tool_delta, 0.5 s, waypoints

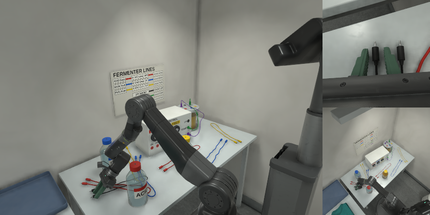R -363 760 812, -61 71 -35, -50 0 87, 27. Base. Camera 1537, -1 33 94, 100 3 0

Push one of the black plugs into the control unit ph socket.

R499499500500500500473 B500500500
